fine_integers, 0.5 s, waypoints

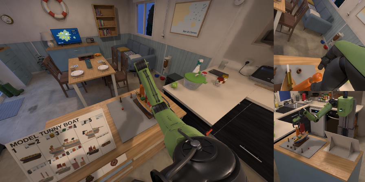R 624 -429 282, 3 -9 -100, 75 -65 8, 21, tips 15 22 125, 14 72 126, 6 43 74, -10 40 66. Base. Head -34 40. Camera 120 -48 703, 63 -43 -64, -56 -83 0
62366,-42935,28202,27702,12599,-176,2114,1456,2167,12464,1443,7246,12599,648,4316,7384,-984,4003,6573,0,0,0,-5963,7000

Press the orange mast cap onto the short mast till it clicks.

62058,-43102,30203,27752,12458,-200,2098,1471,2224,12465,1434,7208,12594,642,4333,7413,-982,4003,6584,2,0,-3,-5957,7001
